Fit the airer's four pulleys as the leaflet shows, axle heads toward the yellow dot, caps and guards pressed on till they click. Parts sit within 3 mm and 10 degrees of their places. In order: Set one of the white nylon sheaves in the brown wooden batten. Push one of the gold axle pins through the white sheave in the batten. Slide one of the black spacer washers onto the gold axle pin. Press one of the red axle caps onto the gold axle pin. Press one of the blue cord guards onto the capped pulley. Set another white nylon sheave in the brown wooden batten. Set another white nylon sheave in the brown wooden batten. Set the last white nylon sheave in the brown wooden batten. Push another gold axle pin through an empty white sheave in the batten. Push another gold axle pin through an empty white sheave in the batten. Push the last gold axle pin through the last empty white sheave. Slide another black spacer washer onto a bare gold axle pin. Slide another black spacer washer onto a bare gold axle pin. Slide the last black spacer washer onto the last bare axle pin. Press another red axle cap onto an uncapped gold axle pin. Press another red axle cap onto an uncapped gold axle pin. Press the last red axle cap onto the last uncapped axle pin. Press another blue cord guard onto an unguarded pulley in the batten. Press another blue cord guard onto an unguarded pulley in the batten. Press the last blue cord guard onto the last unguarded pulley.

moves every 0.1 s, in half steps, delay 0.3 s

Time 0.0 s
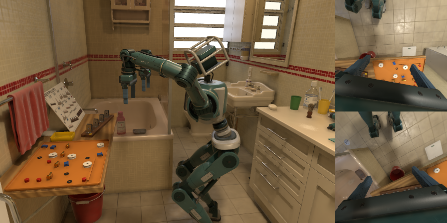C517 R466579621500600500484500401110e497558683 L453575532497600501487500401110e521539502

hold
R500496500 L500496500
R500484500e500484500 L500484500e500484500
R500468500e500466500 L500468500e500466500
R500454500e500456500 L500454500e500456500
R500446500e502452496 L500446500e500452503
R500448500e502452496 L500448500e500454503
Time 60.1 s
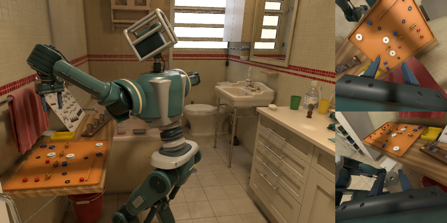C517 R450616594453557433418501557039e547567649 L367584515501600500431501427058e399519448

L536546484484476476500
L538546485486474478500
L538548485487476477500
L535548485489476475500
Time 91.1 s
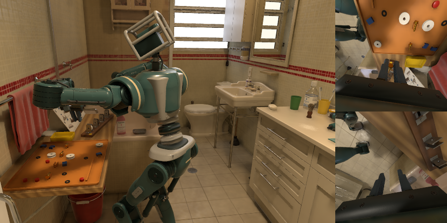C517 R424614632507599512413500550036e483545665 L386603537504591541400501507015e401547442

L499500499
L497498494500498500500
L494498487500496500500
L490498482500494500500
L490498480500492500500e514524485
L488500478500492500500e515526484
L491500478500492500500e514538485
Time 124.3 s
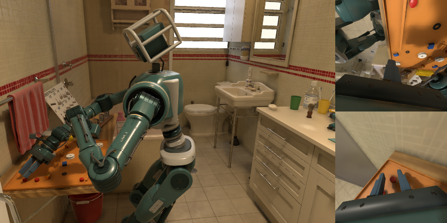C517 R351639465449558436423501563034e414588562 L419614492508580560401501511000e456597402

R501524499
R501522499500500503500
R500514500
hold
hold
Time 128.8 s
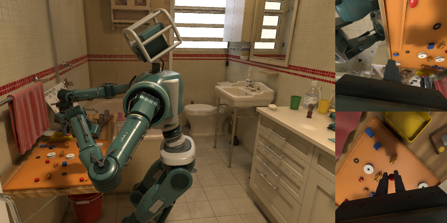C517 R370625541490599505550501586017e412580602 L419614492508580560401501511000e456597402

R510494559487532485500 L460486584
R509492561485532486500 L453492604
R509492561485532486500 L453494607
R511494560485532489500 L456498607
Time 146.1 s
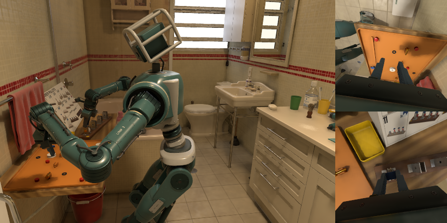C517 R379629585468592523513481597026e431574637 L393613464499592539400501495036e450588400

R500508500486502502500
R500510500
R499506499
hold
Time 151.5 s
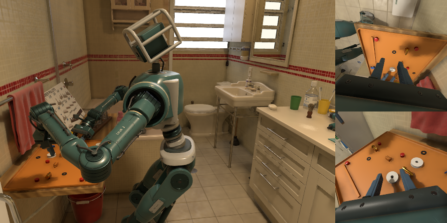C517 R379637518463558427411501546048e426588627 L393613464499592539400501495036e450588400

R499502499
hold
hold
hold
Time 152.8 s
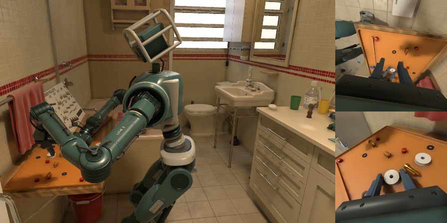C517 R378645516463557427411501546048e425593622 L393613464499592539400501495036e450588400

hold
hold
hold
R500500500500500500495
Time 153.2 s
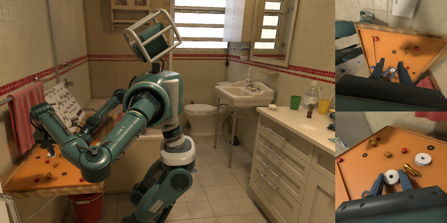C517 R378645516463557427411501545039e425592622 L393613464499592539400501495036e450588400

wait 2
R500486500
R503468503
R510450523504500499500
R517444546507498496500
R514454573515494492500e507404550
R504468591525492489500
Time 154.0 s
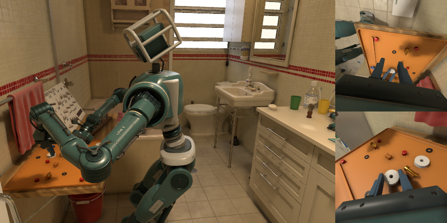C517 R379641517463558427411501545039e425591623 L393613464499592539400501495036e450588400

R495474599532490485500
R495476596535490485500
R496476595533488486500
R498478593533488486500
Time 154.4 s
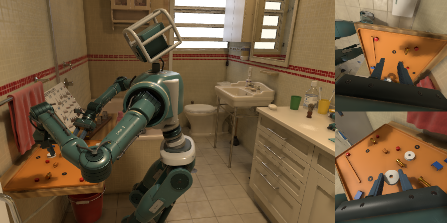C517 R381631533470569434409500542039e427573632 L393613464499592539400501495036e450588400

R498480591533490486500
R501484591535490488500
R502484592535488488500
R500484596535490488500e512470508
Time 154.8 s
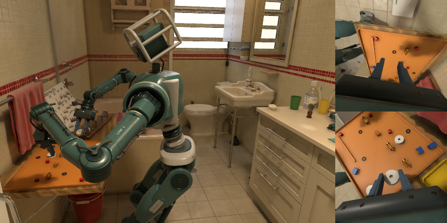C517 R380626553482585451406500535039e431561638 L393613464499592539400501495036e450588400

R502486598534490491500e510472505
R502486598534490491500e510476505
R503486596536490492500e507480502
R502484595536490492500e510476502
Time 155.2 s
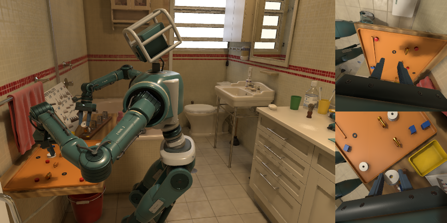C517 R380622572493596472404501528039e434555640 L392613464499592539400501495036e450587400

R502480595536490492500
R502482592536490492500
R500500584533490495500
R498520572527492497500
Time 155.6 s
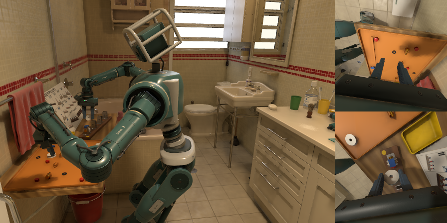C517 R381619592499600497402500520039e437550642 L393613464499592539400501495036e450587400

R499532541516496497500
R499534514507498499500
R499520501
hold
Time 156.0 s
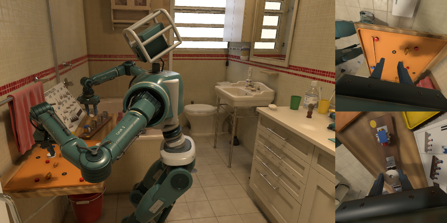C517 R381620608503598518401500514039e438549642 L393613464499592539400501495036e450588400

R500500500
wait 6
R499506501
R498514504
R500516508497500500500
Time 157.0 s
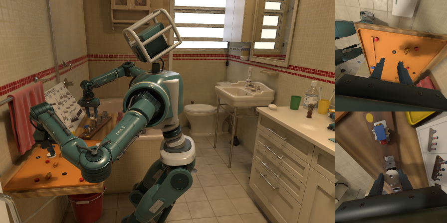C517 R381624609503598519401500514039e438550642 L393613464499592539400501495036e450588400

R500514508500500500500
R500510506507500499500
R499508501514500498500
R499510499524500497500
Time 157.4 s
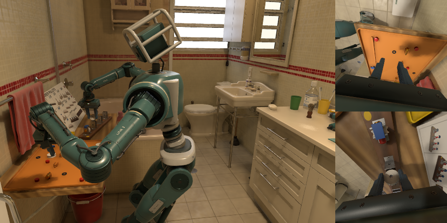C517 R380626610503598518401500514039e438551642 L393613464499592539400501495036e450588400

R499512499531500496500
R500514497537500496500
R500518497536500495500e452494446
R500528497529500496500e456504448
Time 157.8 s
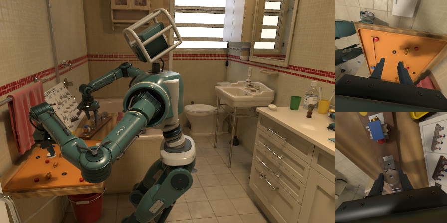C517 R380628610504595532401500513039e434551639 L393613464499592539400501495036e450588400

R500538497521500497500e464516457
R500540497513500499500e477524475
R499534499
R499520499
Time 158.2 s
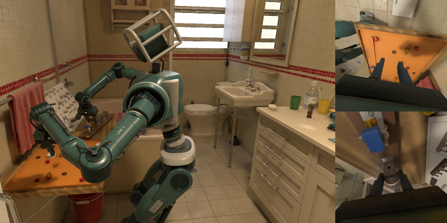C517 R380632609507584553401500513039e424551628 L393613464499592539400501495036e450588400

hold
hold
R500506500499500499514
R500506500499500499513
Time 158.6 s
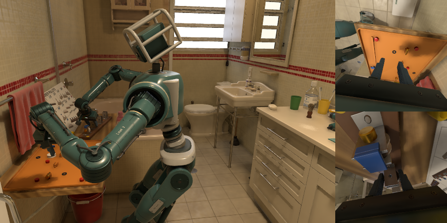C517 R380637609507582557401499514039e420555625 L393613464499592539400501495036e450588400

R500502500
hold
R499496499
R500484500
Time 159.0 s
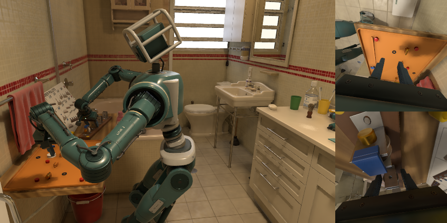C517 R380638609508582557401500514052e420555624 L392613464499592539400501495036e450588400

R500466500497500500496
R498442491494498500500
R493432480490498501500
R485452460479496503500
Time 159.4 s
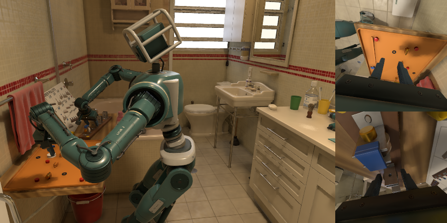C517 R380636609508582557401500514048e421554625 L392613464499592539400501495036e450588400

R480482442469494504500
R480498432464494502500
R480504430464494502500
R480506432463494504500
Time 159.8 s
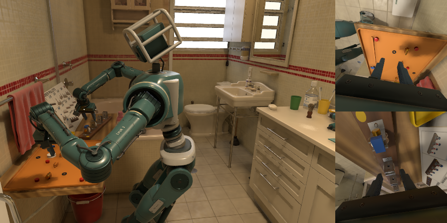C517 R378625602505588547401500511048e423549627 L393613464499592539400501495036e450588400

R479506435462494502500
R479504435463494501500e499512501
R478502431463494501500
R475502431462492502500
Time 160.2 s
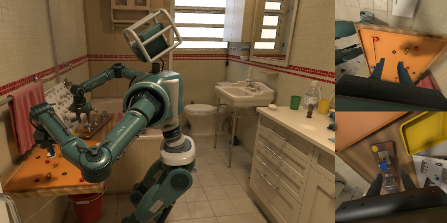C517 R373626588501598522400500507048e423551628 L393613464499592539400501495036e450588400

R475506434462492502500
R475504434463494501500
R477502429465494500500
R477502429462494499500
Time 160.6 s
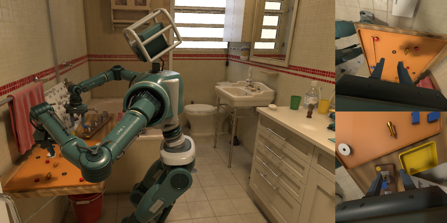C517 R369627574500600494400501501048e422555627 L393613464499592539400501495036e450587400

R477504429462494499500
R475506431463494498500
R477506429463494498500
R475506431463494498500
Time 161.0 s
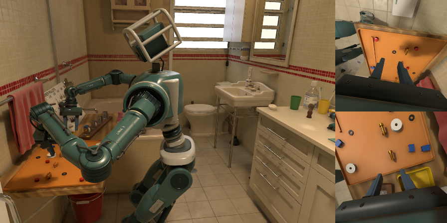C517 R363627559502594467400501497048e420561625 L393613464499592539400501495036e450587400

R477506432463494498500
R480506432462492497500
R481506431462494497500
R481514431465494497500
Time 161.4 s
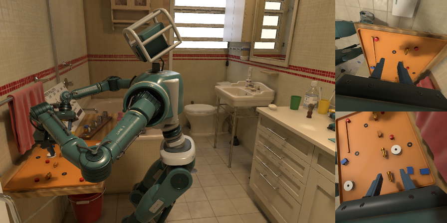C517 R358629544506582443400501492048e417571619 L393613464499592539400501495036e450587400

R483522430468494497500
R489532437479496497500
R497540446489498499500
R501534462494500500500
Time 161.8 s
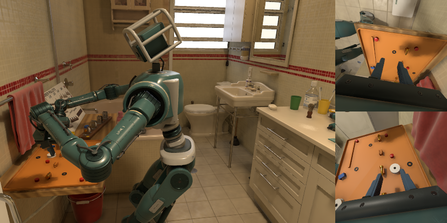C517 R354631529512564424401501486048e414582608 L393613464499592539400501495036e450587400

R503524479
R500510492
R500506497
hold
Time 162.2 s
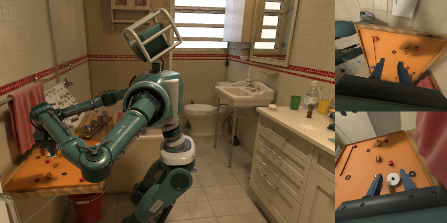C517 R353639519514557419401501484048e413590595 L393613464499592539400501495036e450587400

hold
hold
R500510500
R500520500
R500526500
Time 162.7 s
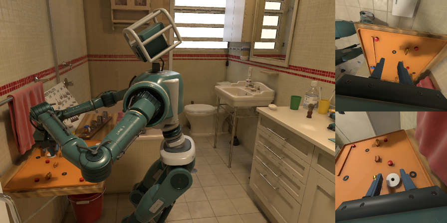C517 R353640518513557419401501485048e413590594 L393613464499592539400501495036e450587400

R499524501
R499516501
hold
hold
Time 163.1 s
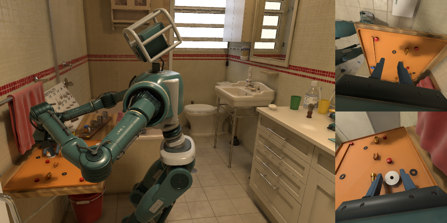C517 R353644518513557419401501485048e413592592 L393613464499592539400501495036e450587400

R500500500500502500488
hold
hold
hold
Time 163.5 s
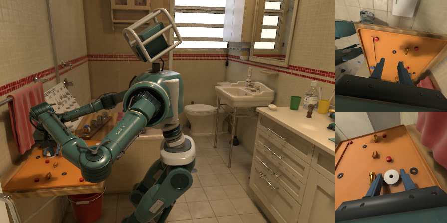C517 R353645518513557419401501485048e414593590 L393613464499592539400501495036e450587400

hold
R500500500500500500496
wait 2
R500484503
R500466508
R497446530504500502500
R497438554507500502500e498456564
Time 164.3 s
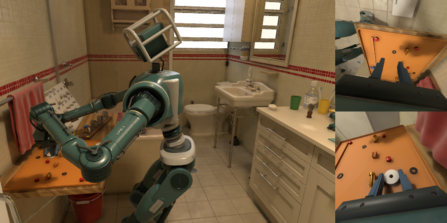C517 R353645518513557419401501485039e414593591 L393613464499592539400501495036e450587400

R506442578515502502500
R516456593523506501500
R526464601528508502500
R530468599530506503500
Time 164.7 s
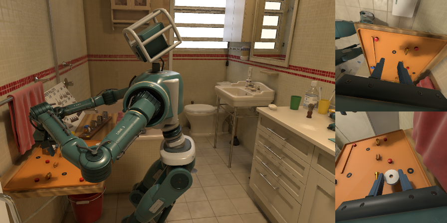C517 R353635524512560421401500486039e413587601 L393613464499592539400501495036e450587400

R529474601531506502500
R526480601531506502500
R527486602531506502500
R530490605533508500500
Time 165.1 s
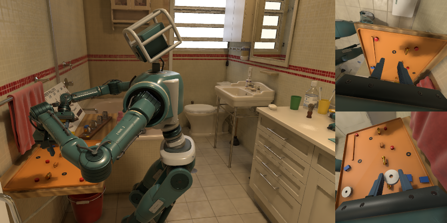C517 R358626545506574433400500491039e419575620 L393613464499592539400501495036e450587400

R535494608533508500500e544460552
R537496610533508500500e544464546
R535496611533508500500e546470542
R532496608533506498500
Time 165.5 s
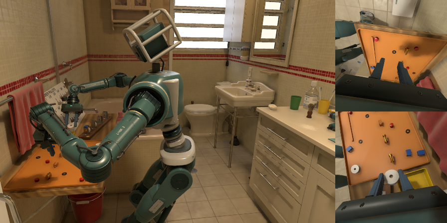C517 R364623567502587451400501497039e427566633 L393613464499592539400501495036e450587400

R528494603533506498500
R526492601533508498500
R528490603533508498500
R531488606533508498500
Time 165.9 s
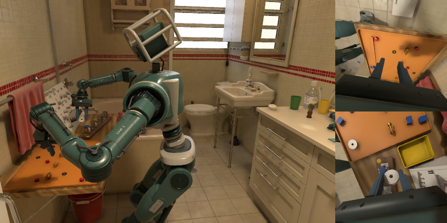C517 R371622590500596473400500503039e437560643 L393613464499592539400501495036e450587400

R532486608533508498500
R531486606530508497500e540488521
R526504595527506497500
R520522576523504496500
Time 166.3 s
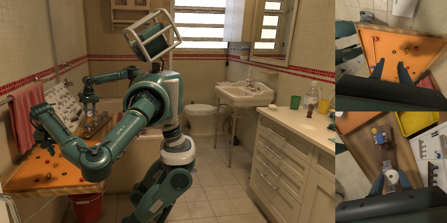C517 R377619612500600496400500509039e445557648 L393613464499592539400501495036e450587400

R513534545514502498500
R506536516
R501522501
hold
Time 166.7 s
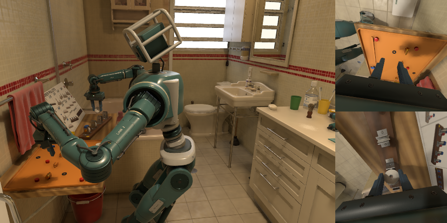C517 R383620632502599516401500513039e452557652 L393613464499592539400501495036e450588400

hold
hold
hold
hold
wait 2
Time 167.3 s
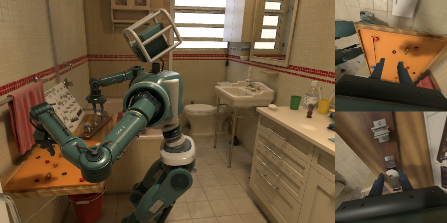C517 R384625635502598518401500514039e452558652 L393613464499592539400501495036e450588400

R499506501
R497510503
R498512504501500499500
R501508507504500499500
R501506504510500499500
R499506501517500498500
R499510499526502496500
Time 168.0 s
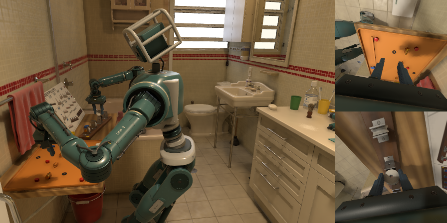C517 R383626635503598519401500514039e452559652 L393613464499592539400501495036e450588400

R500510497533500495500
R500514497536500495500
R500518497534500496500
R501526499529500496500
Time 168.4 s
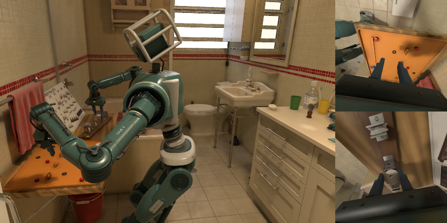C517 R383627635504595530401500514039e448558650 L393613464499592539400501495036e450588400

R501534499519500497500e470508479
R501536499510500499500e477510483
R501530499e490506492
R501520499e493506495
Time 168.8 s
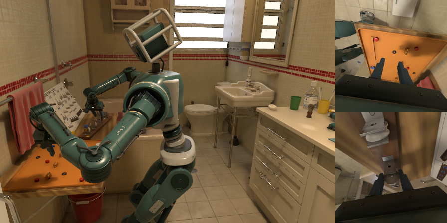C517 R383631634507585553401500514039e439559644 L393613464499592539400501495036e450588400

hold
hold
hold
R500498500500500500515
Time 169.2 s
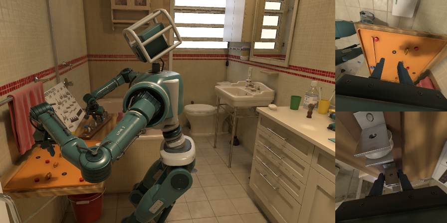C517 R384637634508582557401500514039e436561642 L393613464499592539400501495036e450587400

R500498500500500500513
hold
hold
R500498500
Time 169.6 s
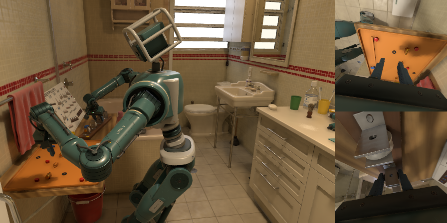C517 R384637634507582557401500514039e436561642 L393613464499592539400501495036e450587400

R500484500
R501464499500500500506
R503440489494498500500
R504428478490494501500
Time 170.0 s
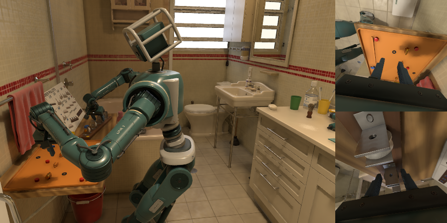C517 R384637634507582557401500514052e436561642 L393613464499592539400501495036e450587400

R505448463482486500500
R507478454473480500500
R510496448469478501500
R513498445469478501500
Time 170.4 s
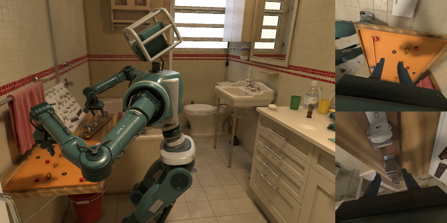C517 R384626631506584554401500511058e439556644 L393613464499592539400501495036e450587400

R513498445469478498500
R513498445469478496500
R514500447469480496500
R514498447468480494500
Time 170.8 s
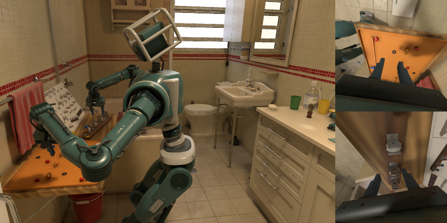C517 R386623621498594535400500496058e445556648 L393613464499592539400501495036e450587400

R511498447469478493500
R510498445471478491500
R510500448469478490500
R510500448469478490500
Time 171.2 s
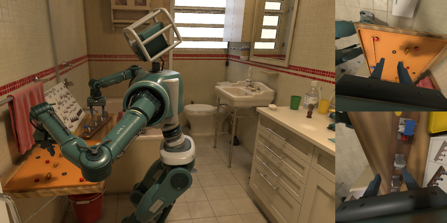C517 R389622609498599513402500480058e448557650 L393613464499592539400501495036e450587400

R507502445471478489500e484504491
R507502442472478487500e477500486
R509502444471478486500
R510500445473478484500
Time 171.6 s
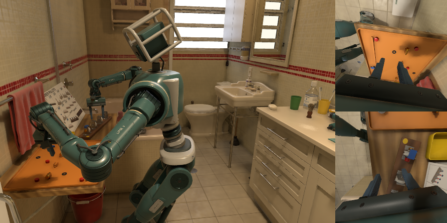C517 R391622598504599490407501464058e448558650 L393613464499592539400501495036e450587400

R513502445474478483500
R514504444474478483500
R516508446475478482500
R516508446475478482500
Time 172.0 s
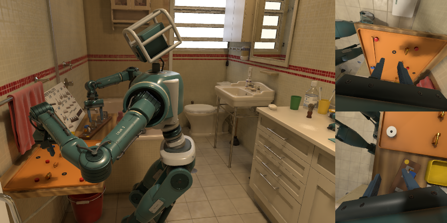C517 R393623585518594472414501449058e443560647 L393613464499592539400501495036e450588400

R514510444476480479500
R513512445477480478500
R511518447478478479500
R513522445480478478500
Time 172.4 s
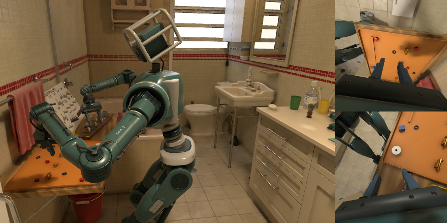C517 R396624573536585460424501435058e435564642 L393613464499592539400501495036e450587400

R516524443481478476500
R519528443483480478500e461538441
R525538450487486482500e476534455
R532546463492492491500
